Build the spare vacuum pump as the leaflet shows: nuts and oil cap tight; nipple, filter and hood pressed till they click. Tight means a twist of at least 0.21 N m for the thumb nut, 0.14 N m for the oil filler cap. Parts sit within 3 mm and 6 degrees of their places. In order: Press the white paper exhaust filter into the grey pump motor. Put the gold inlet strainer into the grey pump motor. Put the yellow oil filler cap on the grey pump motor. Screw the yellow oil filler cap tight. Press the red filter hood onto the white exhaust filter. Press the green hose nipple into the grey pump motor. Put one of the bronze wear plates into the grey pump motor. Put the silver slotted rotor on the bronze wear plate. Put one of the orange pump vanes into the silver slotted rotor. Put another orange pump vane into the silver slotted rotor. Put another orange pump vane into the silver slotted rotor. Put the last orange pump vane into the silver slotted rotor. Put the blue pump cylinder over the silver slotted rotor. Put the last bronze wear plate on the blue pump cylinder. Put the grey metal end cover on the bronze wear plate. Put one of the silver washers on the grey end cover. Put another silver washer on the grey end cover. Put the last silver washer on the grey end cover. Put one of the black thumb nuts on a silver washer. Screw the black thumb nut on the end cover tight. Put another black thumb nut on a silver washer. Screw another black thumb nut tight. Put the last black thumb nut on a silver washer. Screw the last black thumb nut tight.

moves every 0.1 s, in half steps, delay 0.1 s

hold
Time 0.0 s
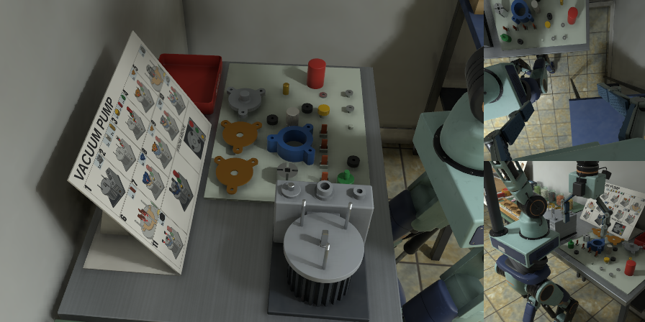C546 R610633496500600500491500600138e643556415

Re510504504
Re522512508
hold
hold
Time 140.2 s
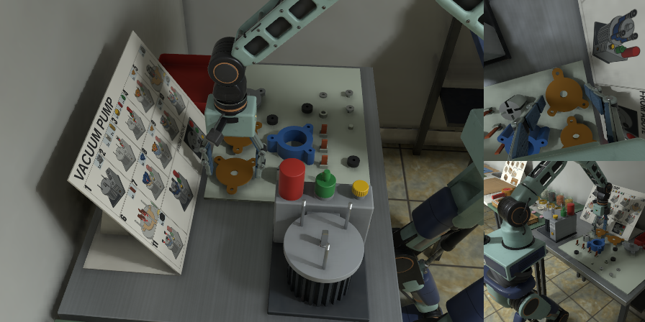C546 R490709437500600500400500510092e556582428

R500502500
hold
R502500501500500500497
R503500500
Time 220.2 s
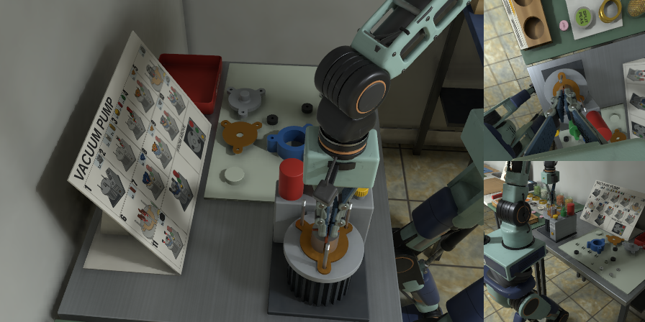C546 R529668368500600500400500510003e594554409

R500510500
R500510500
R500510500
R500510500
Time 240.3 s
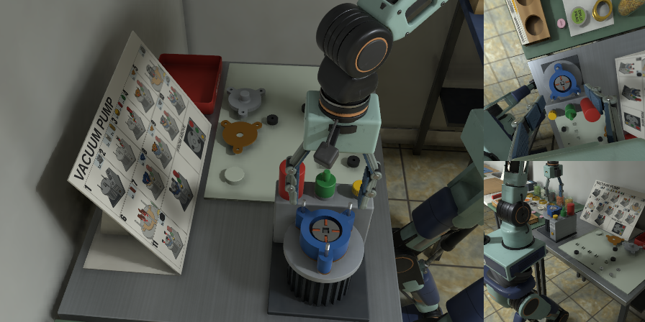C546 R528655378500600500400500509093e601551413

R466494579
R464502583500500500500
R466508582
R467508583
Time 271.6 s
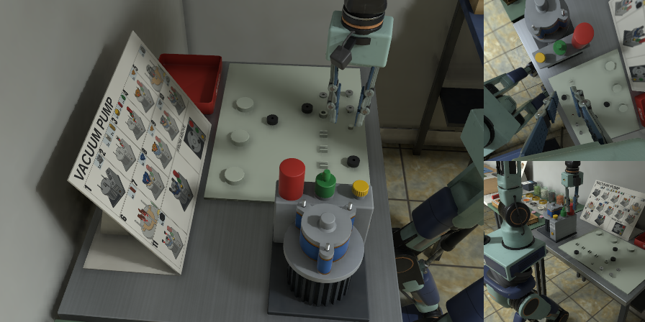C546 R544657427500600499403500526032e621547418

R520526584503508500500
R521536579501508498500
R521542579501508498500
R519542578503508500503
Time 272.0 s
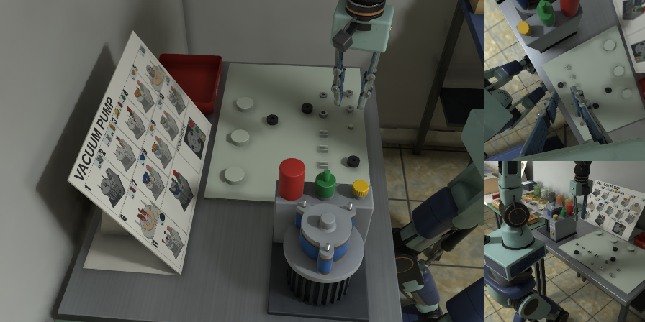C546 R549665445501600499405501532032e618547421

R521542577503506500500
R522542578502506501500
R524540579502508501496
R524538579503508500500
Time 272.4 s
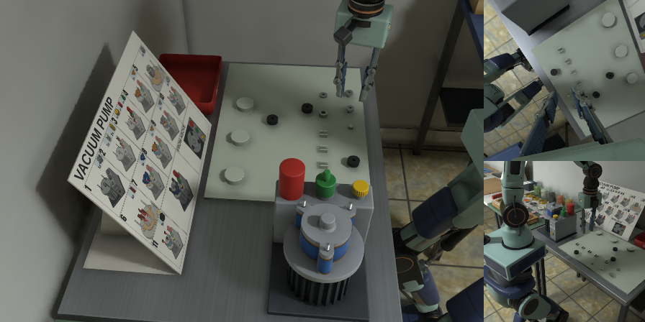C546 R553674462500600499407501537035e611549427

R521538579503508500500
R519538575500508500505
R519542575500508500500
R519550575503508500500
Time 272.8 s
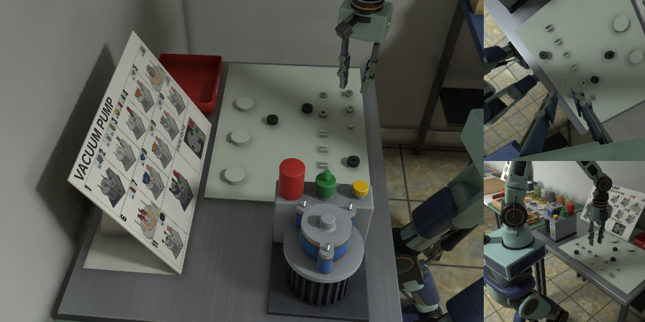C546 R558683479501600499409501542030e603552436

R515560561503506500500
R514568542502504501500
R507570522
R501566508
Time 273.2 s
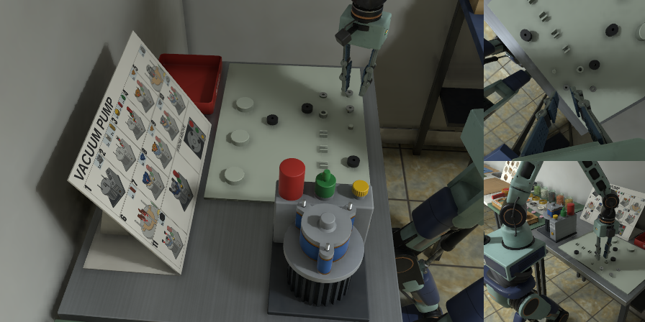C546 R561697489500600499411501545030e594558447

R497556503
R499546502
R500530500
R500520497
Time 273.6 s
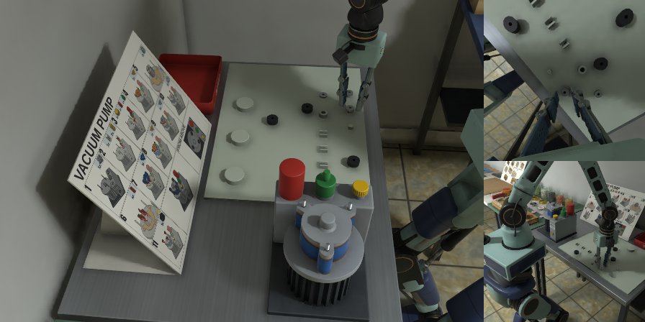C546 R561707490500600500411501545030e589563453

R500510497
hold
hold
hold
hold
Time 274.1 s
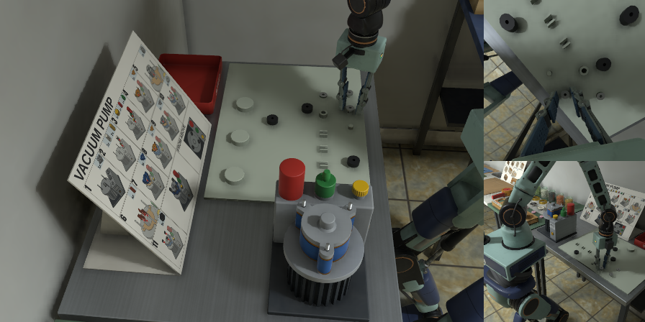C546 R561709489500600500411500545030e588564453

R500500500500500500470
hold
hold
hold
hold
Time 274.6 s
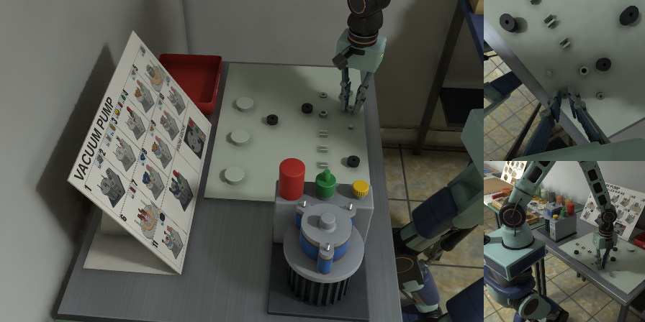C546 R561709489500600500411500545018e588564453

hold
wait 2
R500492500
R500484500
R500472500
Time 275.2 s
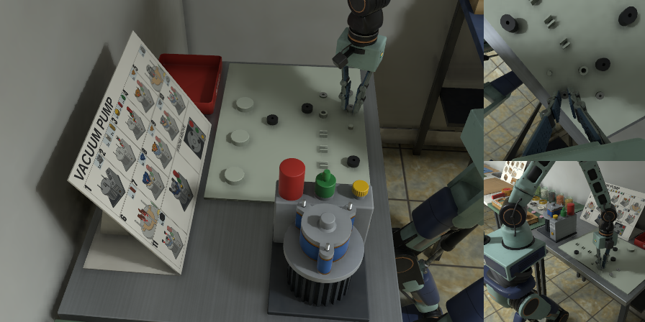C546 R560707489500600500411500545018e589563452

R498462499
R497450492
R493440481
R489436461
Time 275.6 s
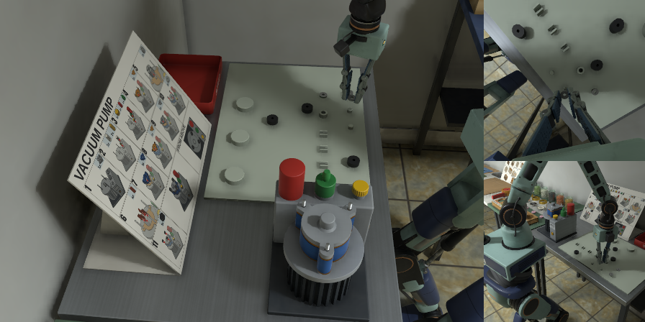C546 R560698488500600500411500545018e593559448

R485440444
R481446433
R483448429
R483448429
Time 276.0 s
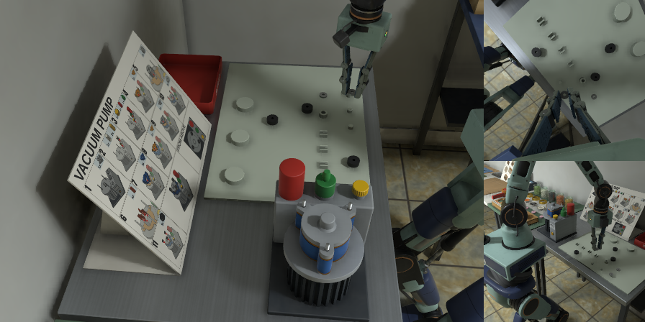C546 R556684474500600500411500545018e603551434

R484446430498500499500
R483446432
R480446432
R480448432
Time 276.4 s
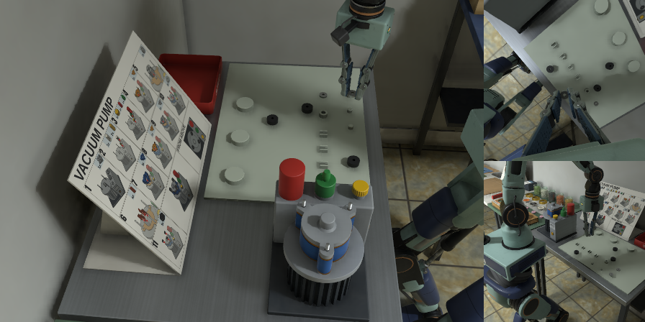C546 R552672458500600501411500545018e613548425

R483450429
R484452427
R484452427
R482454426
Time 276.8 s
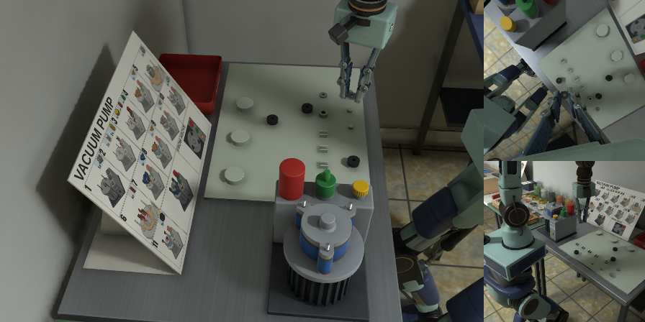C546 R549662444501600501411500545018e619547421

R479460423
R478470419
R479480418
R480488416
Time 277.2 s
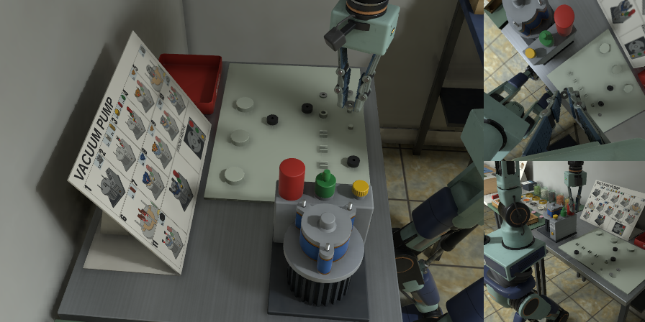C546 R544654425501600501411500545018e623547418

R480494413
R480500413
R479502415
R476502415
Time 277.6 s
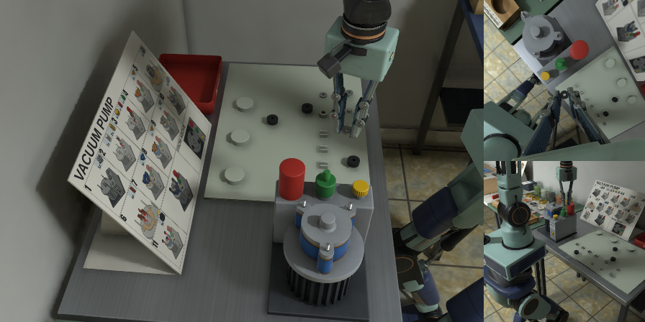C546 R540653406501600501411501545018e619547417

R473502413
R474502411
R476500412
R477498414
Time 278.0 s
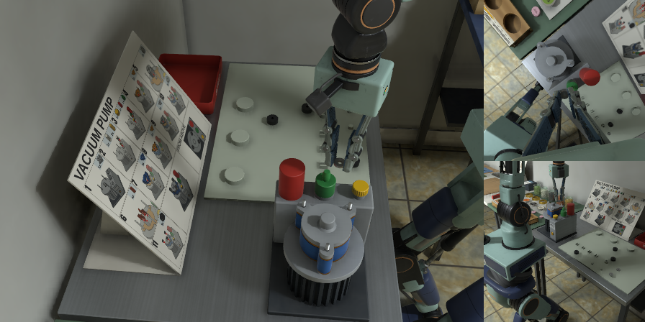C546 R534653387501600500411501545018e609548415

R479498415
R480500416
R479502415
R482516426
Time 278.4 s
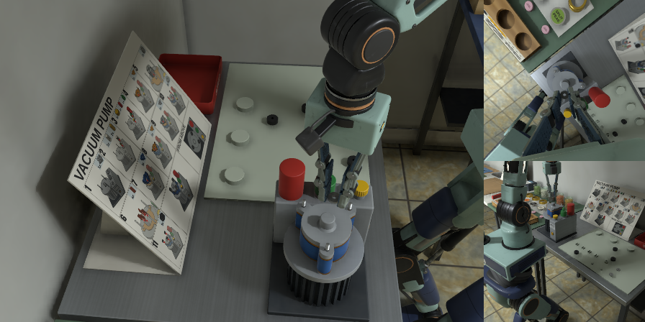C546 R530653371501600500411501545018e602550412

R488530441
R492538467
R498538487
R500530497
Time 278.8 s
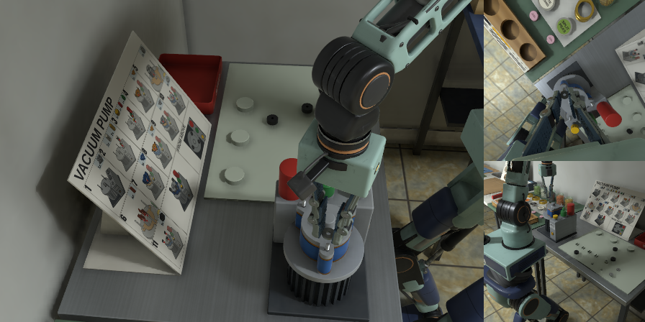C546 R528661360501600500411501545018e592554407

R500520500
R500510500
hold
hold
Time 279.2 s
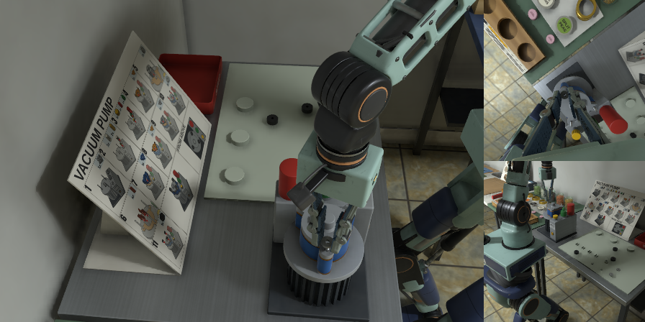C546 R528663360501600500411501545018e591555407

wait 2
R502502501
R503506500502500501500
R503508500
R500508500
R500508500
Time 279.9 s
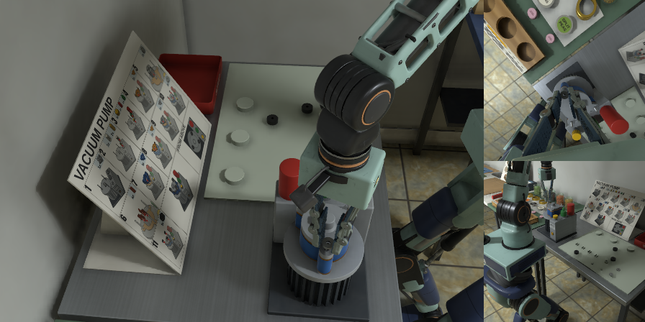C546 R528664360500600500411500545018e592555406

R500508500
R500508500
R500508500
R500508500
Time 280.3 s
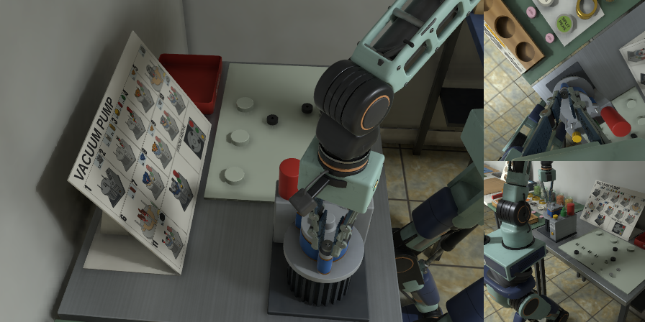C546 R528666360500600500411500545018e591555406

R500510500
R500510500
R500510500
hold
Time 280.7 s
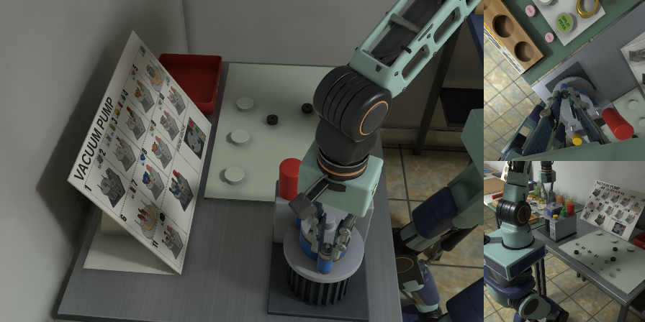C546 R528668360500600500411500545018e590556406

R500500500
hold
hold
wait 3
R500500500500500500514
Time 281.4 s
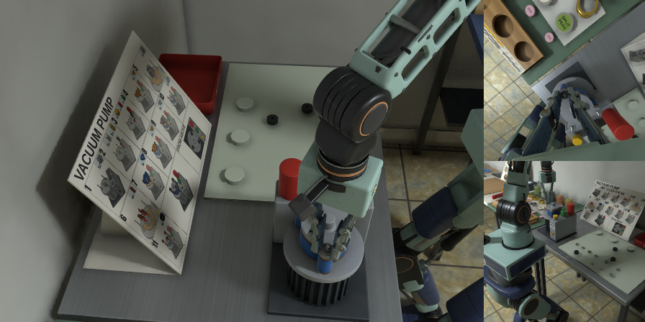C546 R528668360500600500411500545018e590556406

R500500500500500500510
hold
hold
hold
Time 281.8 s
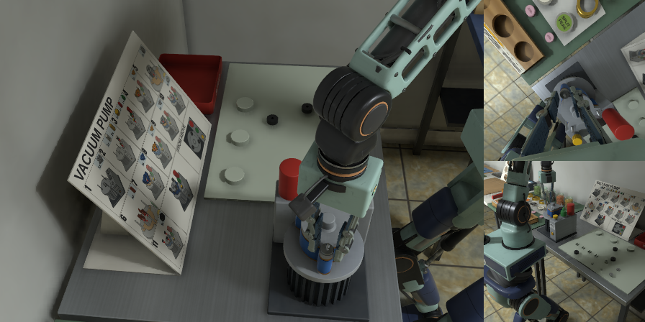C546 R528668360500600500411500545028e590556406

hold
R502494501
R502484501498500499500
R500472500
R499462502
R504450511
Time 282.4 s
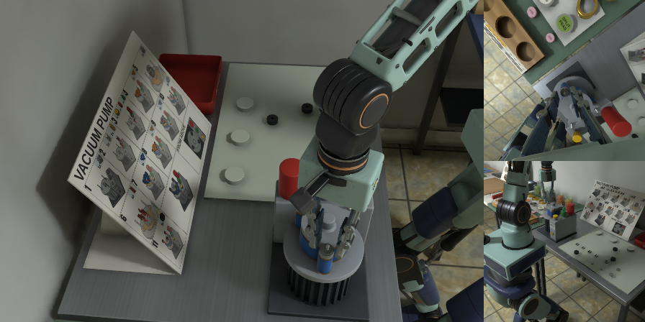C546 R528664360501600500411501545028e592554407

R508446528
R515462553
R519486575
R520498587
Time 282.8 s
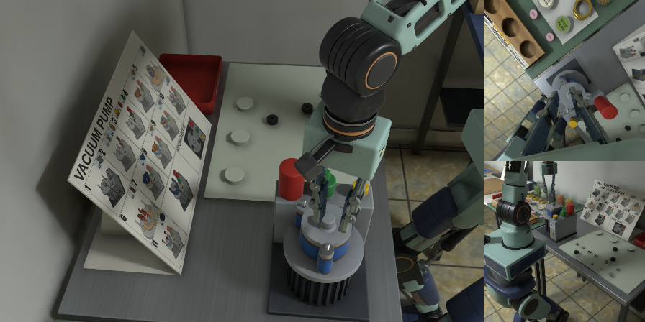C546 R530655369500600500411500545028e602551411

R517500590
R519502588
R519502588
R521502588
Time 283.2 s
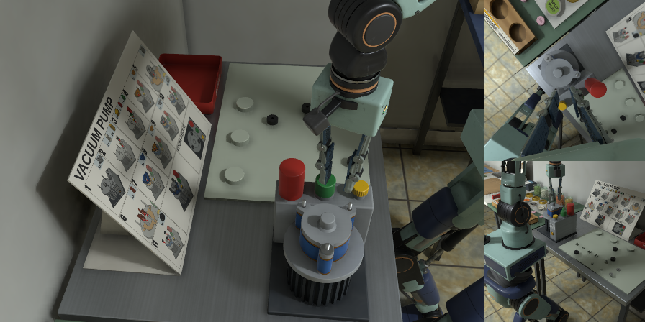C546 R535655388500600499411501545028e611548415

R524502588
R524502585
R521502582
R520504584
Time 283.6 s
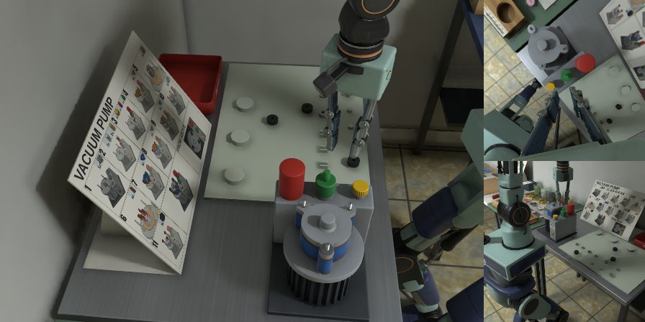C546 R540655407500600499411501545028e619547417

R518506585
R517508587
R517512587
R519518588
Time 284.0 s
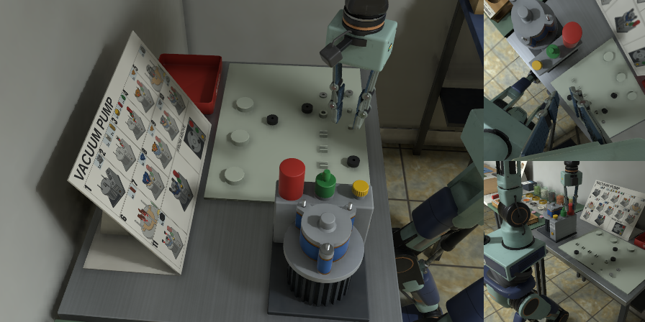C546 R544657426500600499411501545028e621547418

R518524585
R518530582
R518532582
R517532581
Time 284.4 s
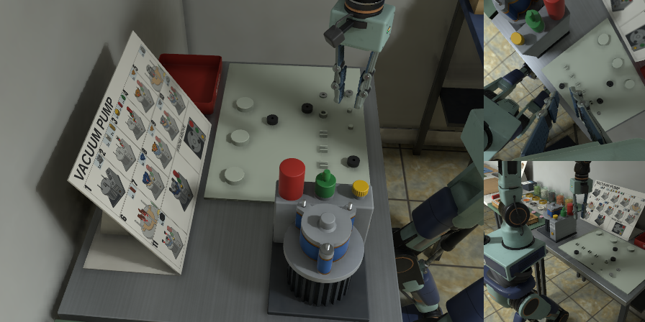C546 R548663444501600499411501545028e618547421

R518534580
R518534580
R518534580502500501505
R519534578
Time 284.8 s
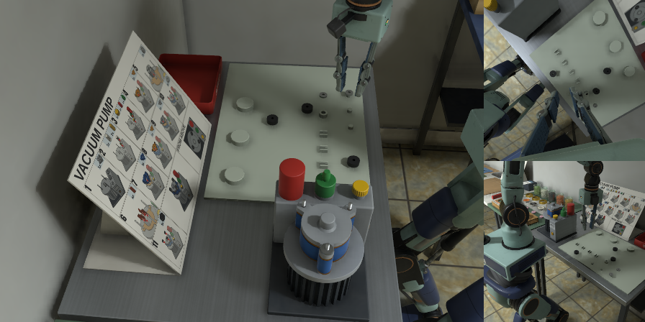C546 R552670462501600499411501545028e611549427

R519532578
R519532578503500500497
R520534581
R517534581
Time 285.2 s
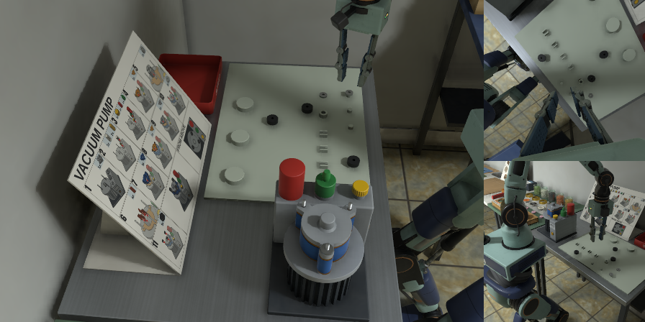C546 R556676477501600499411501545032e605551433

R518534580
R519534578
R518538574
R514554560
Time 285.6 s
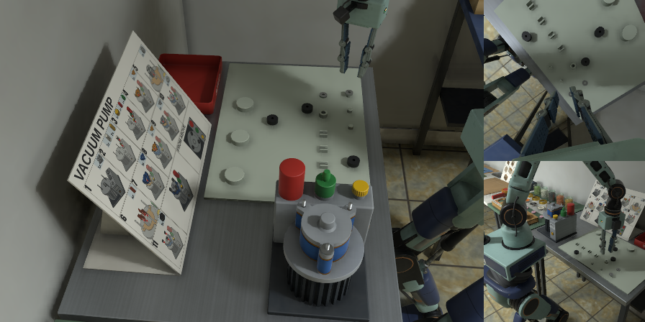C546 R560685497501600499411501545030e597557446

R510568540
R507572522
R503566508
R503556500
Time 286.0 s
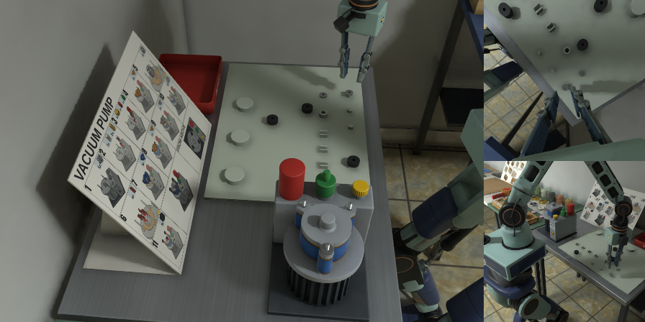C546 R562700505501600499411501545030e590564457

R501542498
R500530497
R498520499
R500510500
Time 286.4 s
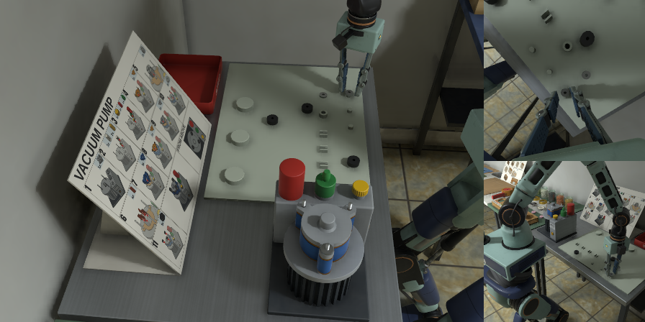C546 R562708504501600500411501545030e588568460

hold
hold
hold
hold
R500500500500500500470
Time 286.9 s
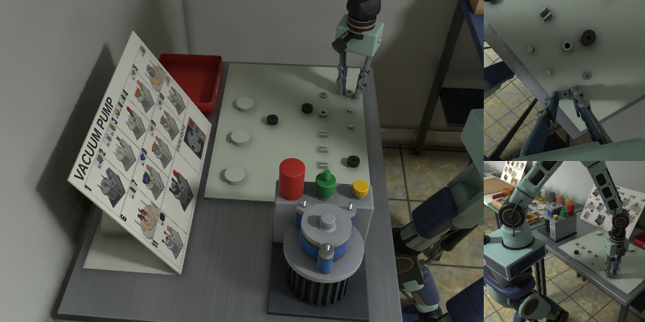C546 R562709504500600500411500545030e588568460

hold
hold
hold
hold
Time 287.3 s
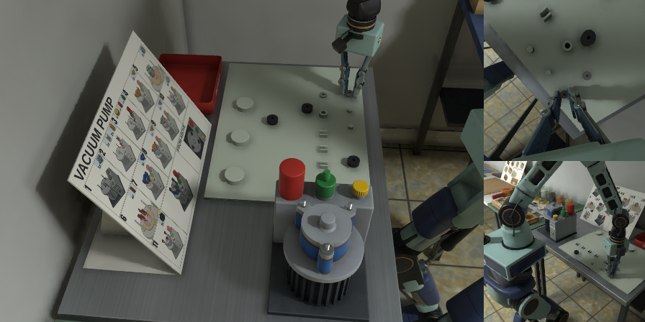C546 R562709504500600500411500545018e588568460

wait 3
R500494500
R501486498
R501474498
R500464500
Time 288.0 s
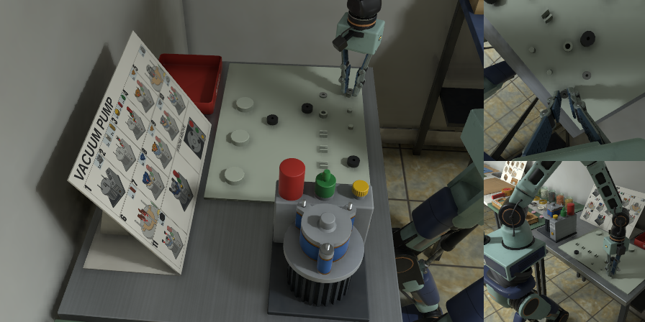C546 R562707504500600500411500545018e588567460

R497450495
R492442485
R486442464
R481448446
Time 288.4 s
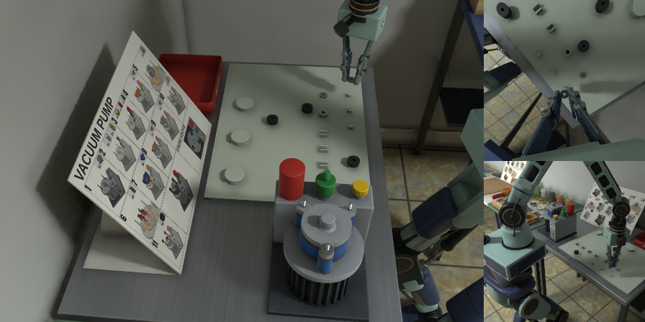C546 R561694500500600500411500545018e594560451

R479452436
R477454429
R477458429
R474458429
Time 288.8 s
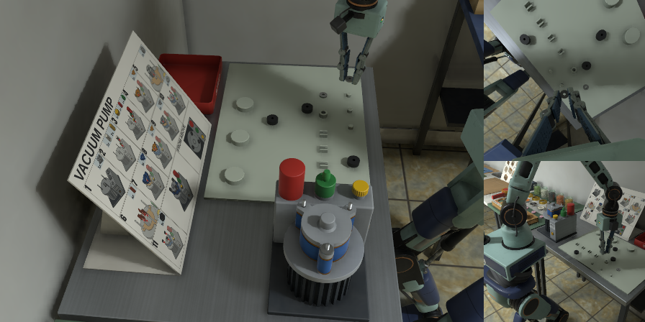C546 R556684486500600501411500545018e599554439

R477458429
R477460429
R477460429
R474458429
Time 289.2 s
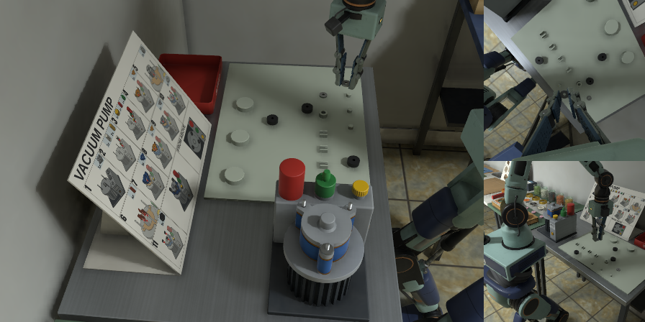C546 R551675470500600501411500545018e606550430

R474460429
R475462428
R475460428
R477458429
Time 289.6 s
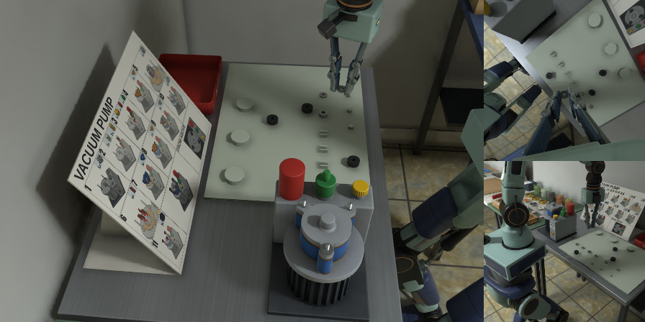C546 R545666454501600501411500545018e612548424

R475458428
R474460427
R474464427
R474468424
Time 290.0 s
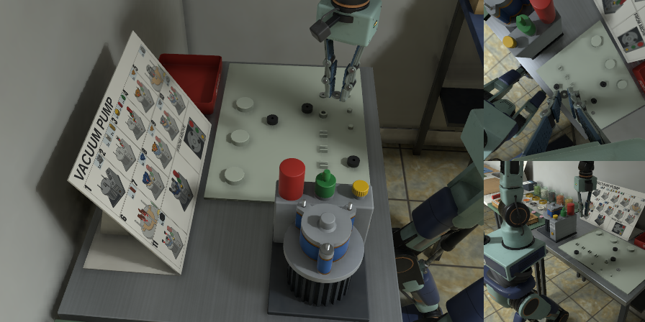C546 R540657438500600501411500545018e616547420

R473476421
R470482418
R471490421
R473498421
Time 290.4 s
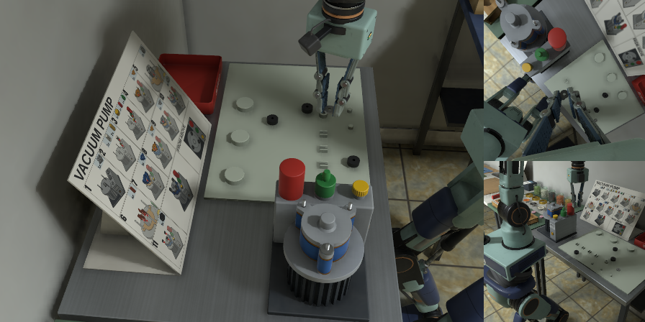C546 R533653421501600501411500545018e614548419

R473502418
R472502417
R472500417
R472500417
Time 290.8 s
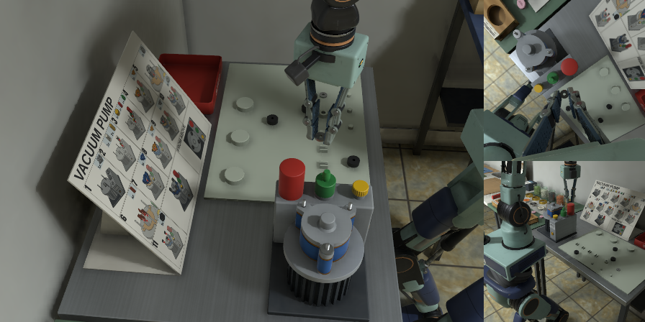C546 R528653403501600501411501545018e607549416

R472500417
R472504420
R476516436
R481530452
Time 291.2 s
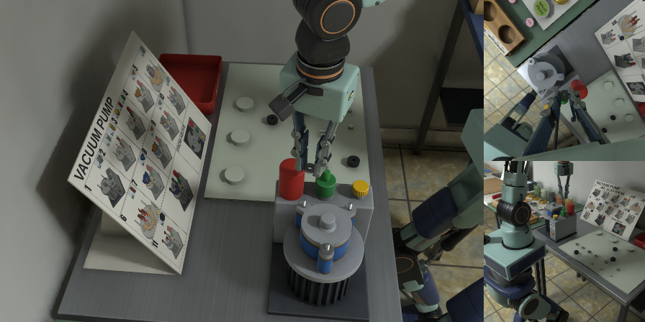C546 R522654386501600501411501545018e598552413

R491536474
R499534489
R503528497
R500518500
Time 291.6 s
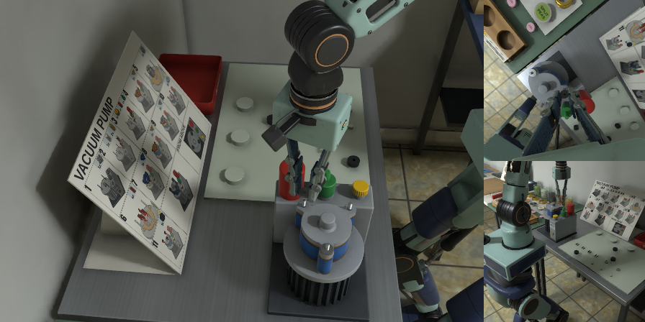C546 R521662382500600500411500545018e594553412

R500510500
hold
hold
hold
hold
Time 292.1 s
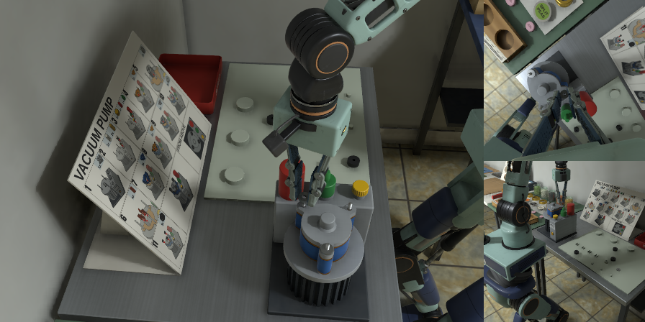C546 R521663382500600500411500545018e594553412

R500502500
R500504500
R502508501
R502508501
R500508500
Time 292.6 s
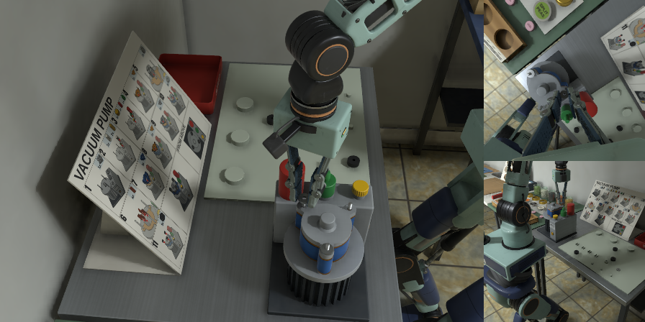C546 R521664382500600500411500545018e593554412

R500506500
R501508498
R501508498
R501508498
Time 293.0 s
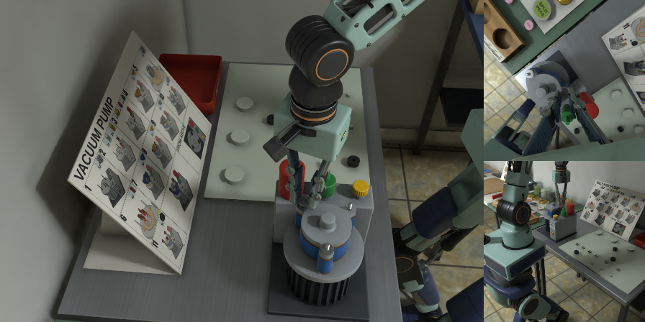C546 R521666382500600500411500545018e592554411

R500508500
R500508500
R500508500
R500508500
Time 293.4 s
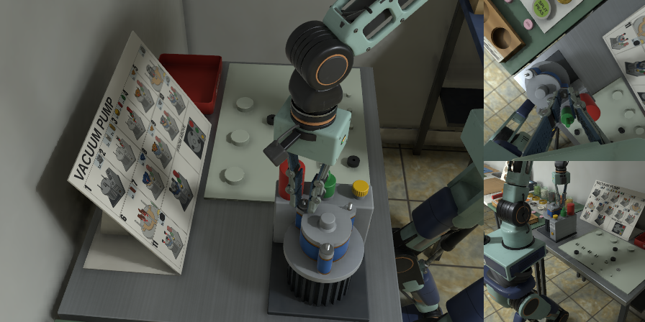C546 R521668382500600500411500545018e592554411

R500508500
R500500500
hold
hold
